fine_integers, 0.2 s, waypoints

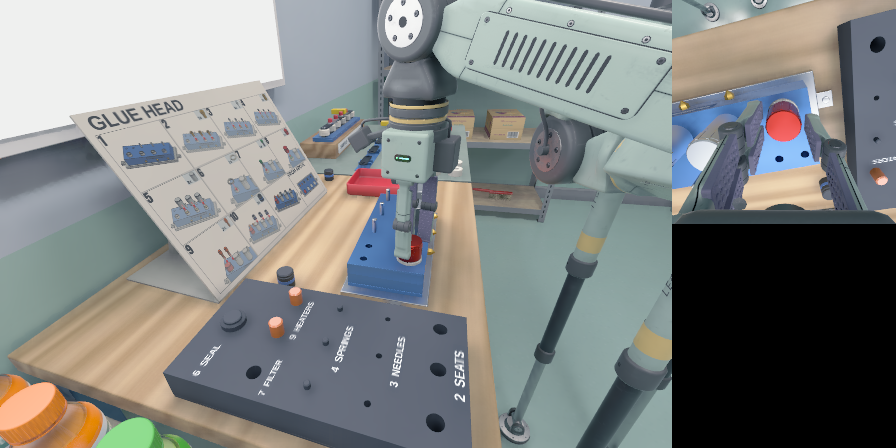R 465 216 50, 0 0 -100, 23 97 0, 41. Base. Camera 434 593 277, 30 -82 -48, -95 -31 -6
46524,21622,5015,3571,31210,2,4067,0,0,0

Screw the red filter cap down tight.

46519,21628,4992,2953,31279,1,4226,2,7,1
